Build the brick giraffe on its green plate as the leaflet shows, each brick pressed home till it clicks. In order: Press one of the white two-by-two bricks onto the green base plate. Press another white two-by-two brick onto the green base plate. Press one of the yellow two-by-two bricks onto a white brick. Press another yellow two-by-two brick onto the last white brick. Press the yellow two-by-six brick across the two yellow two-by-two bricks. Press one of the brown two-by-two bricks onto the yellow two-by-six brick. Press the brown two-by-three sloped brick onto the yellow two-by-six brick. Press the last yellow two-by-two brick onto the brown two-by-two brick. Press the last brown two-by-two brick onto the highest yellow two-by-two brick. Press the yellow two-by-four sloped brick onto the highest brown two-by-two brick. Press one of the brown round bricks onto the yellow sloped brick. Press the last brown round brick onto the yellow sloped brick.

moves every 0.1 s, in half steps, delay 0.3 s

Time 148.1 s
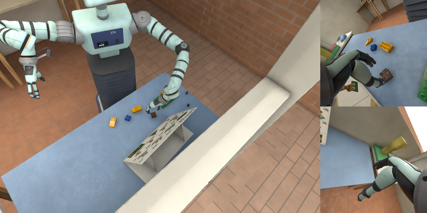C556 R378687397501600501500501400081t513490603i518589604m503589605e318662463 L508774424501600501595498531048t512491604i518431605m504430606e548711497

hold
hold
hold
hold
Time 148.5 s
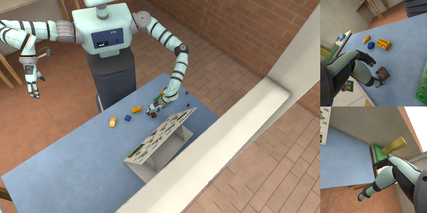C556 R378686397501600500500500400081t513490603i518589604m503589605e318661463 L508778424501600501595498531048t512491604i518431605m504430606e548712497

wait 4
L500500504
L500502504
L502508502
L502512502
L500514502500498500500
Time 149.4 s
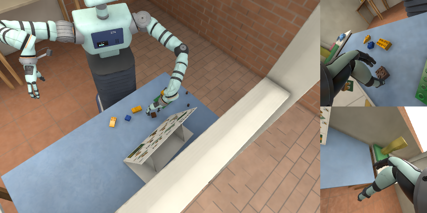C556 R378687397501600500500500400081t513490603i518589604m503589605e318662463 L508778424502600501595498531048t512491604i518431605m504430606e548712497

L500514502
L500510504
L502506502
hold
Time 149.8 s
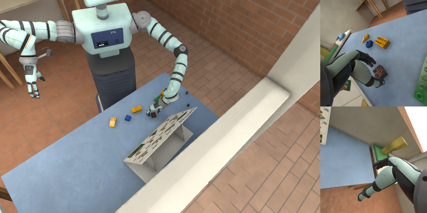C556 R378687397501600500500500400081t513490603i518589604m503589605e318662463 L508782424501600501595498532048t512491604i518431605m504430606e547715497

L500498502
hold
hold
Lt500494500i500505500m500505500
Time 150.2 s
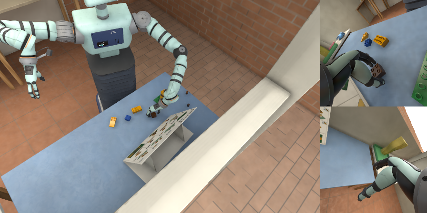C556 R378687397501600500500500400081t513490603i518589604m503589605e318662463 L508783424501600501595498532048t512491604i518431605m504430606e547715497

hold
Li500505500m500505500
Lt500496500i500505500m500506500
Lt500496500i500505500m500506500
Li500505500m500506500
Lt500496500i500505500m500506500
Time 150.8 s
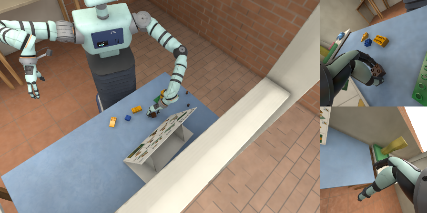C556 R378687397501600500500500400081t513490603i518589604m503589605e318662463 L508783424502600501595498532038t512486604i518436605m504436606e547715497

Lt500496500i500504500m500506500
Lt500499500i499500500m500501499
Lt501493499i500503499m500502499
Lt501487497i500507498m500504498
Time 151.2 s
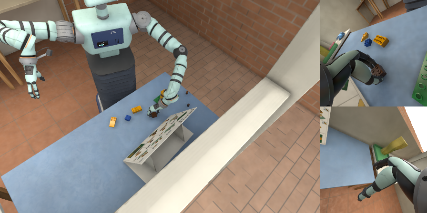C556 R378687397501600500500500400081t513490603i518589604m503589605e318661463 L508783424502600501595498532029t512484604i518442605m504442606e547715497

Lt501483496i500510498m500506498
hold
L500494504t501484496i499511497m500508497
L500488504
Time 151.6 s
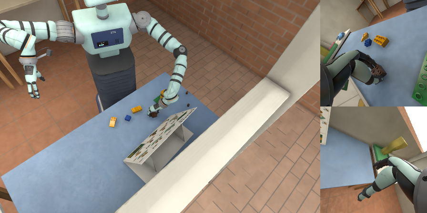C556 R378687397501600500500500400081t513490603i518589604m503589605e318661463 L508783424502600501595498532027t513482604i518442605m503442606e547715497

L500478502m500507498
L500466502
L500454504
L502442506500498500500
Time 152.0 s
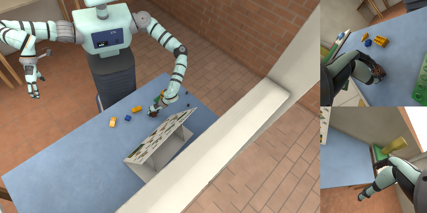C556 R378687397501600500500500400081t513490603i518589604m503589605e318662463 L508782424502600501595498532027t512482604i517443605m503443605e548714497

L507436514500494500500e519456515
L515432529500488500500
L518432539500484500500
L520434543500484502500
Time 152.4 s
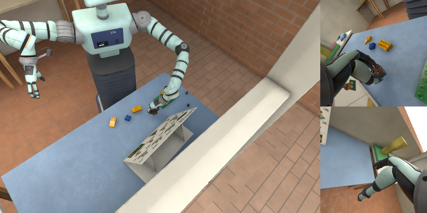C556 R378687397501600501500501400081t513490603i518589604m503589605e318661463 L509771425502600501594498534027t512482604i517443605m503443605e551706500

L526444549502482502500
L530458555502478502500
L531470563502474500500
L533480569502470500500
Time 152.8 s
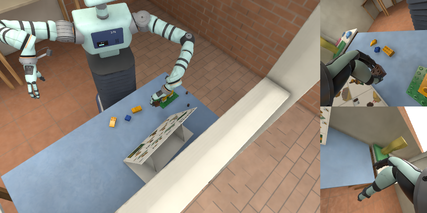C556 R378686397501600500500500400081t513490603i518589604m503589605e318661463 L513757433502600500590498544027t512482604i517443605m503443605e558696512

L531488565500472502500
L528494557500478502500
L520504543502484500500
L511514524502490500500
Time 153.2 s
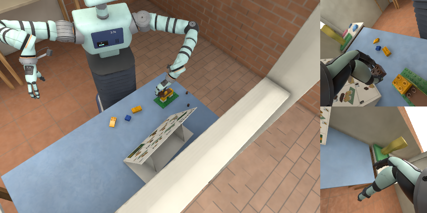C556 R378686397501600501500501400081t513490603i518589604m503589605e318661463 L520752447502600501578498562027t512482604i517443605m503443605e563688529

L504518510
L502516504502498500500
L500508502
hold
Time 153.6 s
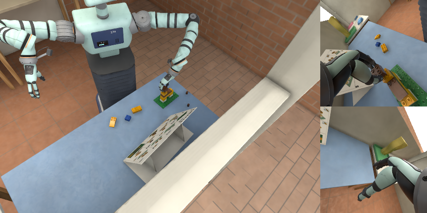C556 R378686398501600500500500400081t513490603i518589604m503589605e318661463 L524754455501600501571498570026t512482604i517443605m503443605e563687536

Lt500483496
L498498502498500500500
hold
hold
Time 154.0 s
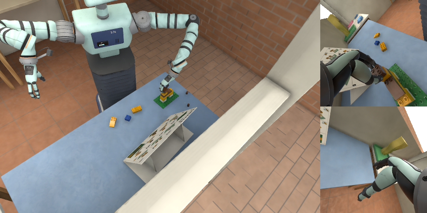C556 R378686397501600500500500400081t513490603i518589604m503589605e318661463 L525756455501600502571498571026t512482604i517443605m503443605e563687535

L500496502
L500496502500502500500
L500498500500504500500
L498500500500504502500
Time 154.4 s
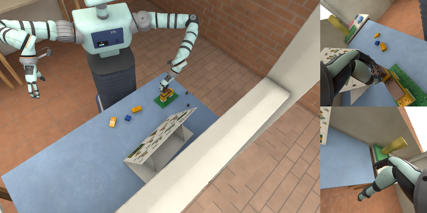C556 R378686397501600500500500400081t513490603i518589604m503589605e318661463 L524756455501600501571498571027t512482604i517443605m503443605e563687536

L498498500500504502500
L500498502500504500500
L500500502
hold
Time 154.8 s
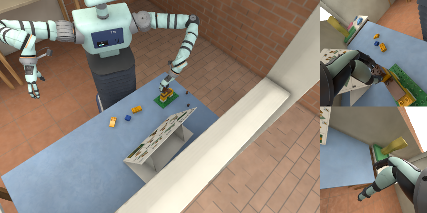C556 R378686397501600500500500400081t513490603i518589604m503589605e318661463 L524756454500600501573499569027t512482604i517443605m503443605e563688535

hold
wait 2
L498498502498498500500
L498498504498496502500
hold
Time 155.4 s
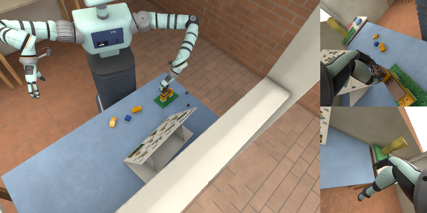C556 R378686397501600500500500400081t513490603i518589604m503589605e318661463 L524756454500600502573499568027t512482604i517443605m503443605e563688535

L500500502
hold
L498500500
L498500502
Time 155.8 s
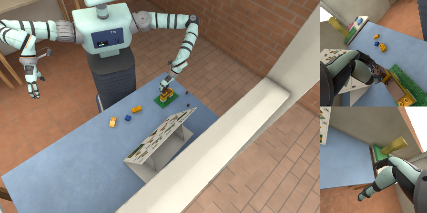C556 R378686397501600500500500400081t513490603i518589604m503589605e318661463 L524756455499600501572500569027t512482604i517443605m503443605e563688535

L500502502
hold
hold
L500500502
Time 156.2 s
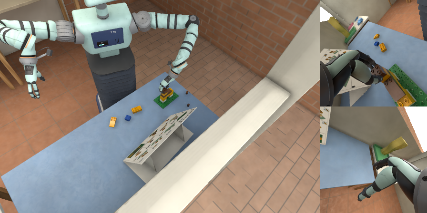C556 R378686397501600500500500400081t513490603i518589604m503589605e318661463 L524757454499600501572500569026t511482604i517443605m503443605e563689535

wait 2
L500502502
L500504502
L500506502
L500506502
L500508502
L500510502
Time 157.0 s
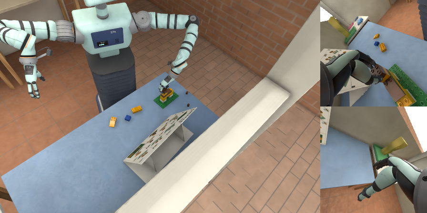C556 R378686398501600500500500400081t513490603i518589604m503589605e318661463 L524757454499600501572500569026t511482604i517443605m503443605e563689535

L500510502
L500510502
L500510502
L500512502
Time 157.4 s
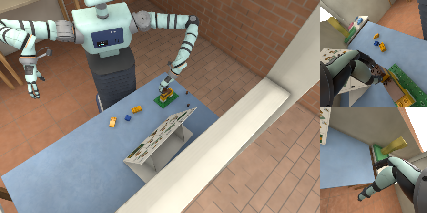C556 R378686398501600500500500400081t513490603i518589604m503589605e318661463 L524758454499600501572500569026t511482604i517443605m503443605e563689535

hold
hold
Lt502483496i500508498
hold
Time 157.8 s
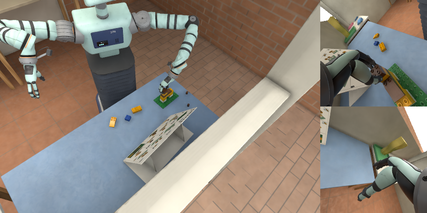C556 R378686398501600500500500400081t513490603i518589604m503589605e318661463 L524758454500600500572500569026t511483604i517444605m503444605e563689535

hold
L500506502e500496496
L500500502
L500498502
L500494502
L500492502
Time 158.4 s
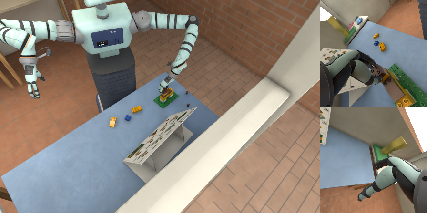C556 R378687397501600501500501400081t513490603i518589604m503589605e318661463 L524758454500600501572500569026t511483604i517444605m503443605e563688534

hold
hold
hold
hold
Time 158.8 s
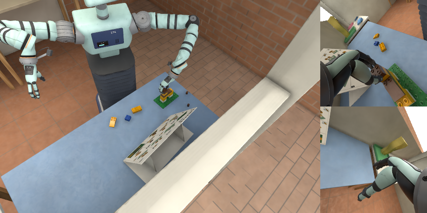C556 R378686397501600500500500400081t513490603i518589604m503589605e318662463 L524758454499600501572500569027t512482604i517443605m503443605e563688535

L500498502
L500500502
L498500502
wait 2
L500498502t502487498i500507499m500504499
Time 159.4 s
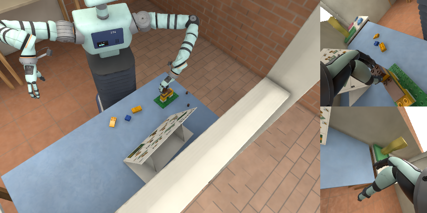C556 R378686397501600500500500400081t513490603i518589604m503589605e318661463 L524758454499600501572500569027t512482604i517443605m503443605e563688535

Lt501495500i500502500m500502500
Lt500501500i500499500m500499500
Lt500501500
Lt500502500i500498500m500498500
Lt500502500i500498500m500498500
Lt500506500i500494500m500493500
Lt501507500i500490500m500489500
Lt501505500
hold
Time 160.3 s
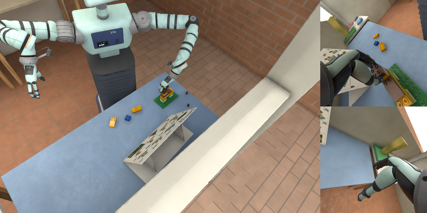C556 R378686397501600500500500400081t513490603i518589604m503589605e318661463 L524758454499600501572500569035t512486605i518439605m503439606e563688535

Lm501499499
hold
hold
hold
hold
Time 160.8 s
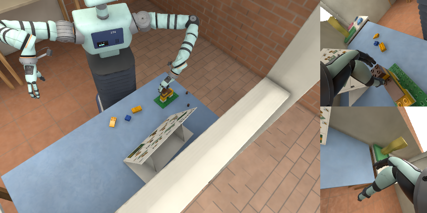C556 R378686397501600500500500400081t513490603i518589604m503589605e318661463 L524758454499600501572500569048t512491605i518431605m504431605e563688535

L500492502
L498484502
L498470502
L498460502
L490456498500504500500
L478456491500508500500
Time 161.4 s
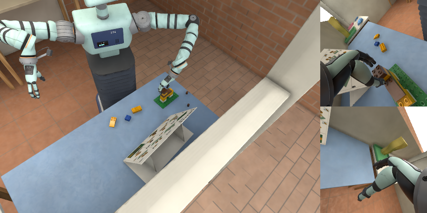C556 R378686397501600500500500400081t513490603i518589604m503589605e318661463 L524755454499600501572500569048t512491605i518431605m504431605e563687535

L457474478500514498500
L437492467500520500500
L428502461500522500500
L426506461500524500500
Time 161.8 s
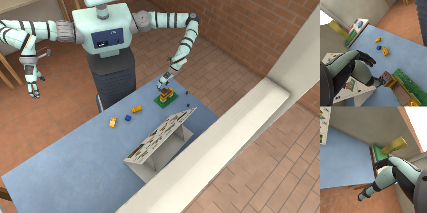C556 R378686398501600500500500400081t513490603i518589604m503589605e318661463 L519747452500600501576499565048t512491605i518431605m504431605e563685532

L425508463500524500500e477520419
L425508465498524500500
L423506465498526500500
L425508465500524500500
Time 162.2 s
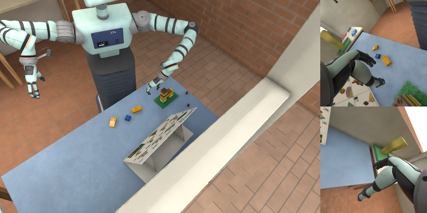C556 R378686397501600500500500400081t513490603i518589604m503589605e318661463 L502749442500600502587499550048t512491605i518431605m504431605e560690515

L427510463498524500500
L430516461498524500500
L429522463498522500500
L431526467498522500500
